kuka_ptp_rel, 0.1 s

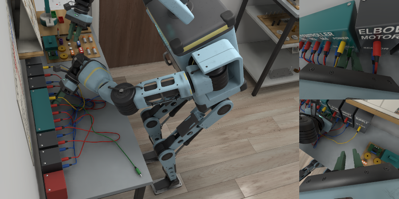R joints 128 74 -100 125 86 -58 10, 482 -275 182, 38 34 -86, 67 -74 0, 23. L joints 95 -6 -91 68 20 -96 66, 612 -21 41, 67 37 -65, 2 -88 -48, 15. Torso joints 386. Base. Camera 668 963 1110, -32 -62 -72, -94 33 13

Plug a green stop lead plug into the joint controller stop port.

L: PTP_REL {A1 0.00, A2 0.02, A3 0.00, A4 0.05, A5 0.00, A6 -0.03, A7 0.02}
L: GRIP(25.6)
